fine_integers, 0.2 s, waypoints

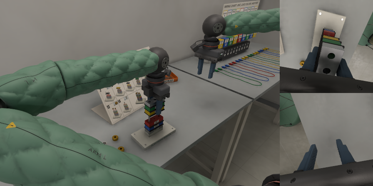R 631 8 220, 0 0 -100, 93 38 0, 46. L 539 283 141, 0 0 -100, -93 -38 0, 38. Camera -14 489 561, 83 -22 -51, -26 -96 -2
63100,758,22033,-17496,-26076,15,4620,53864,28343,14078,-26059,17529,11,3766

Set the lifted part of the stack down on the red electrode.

63069,750,22071,-17495,-26079,12,4620,53838,28385,12823,-26075,17529,12,2751
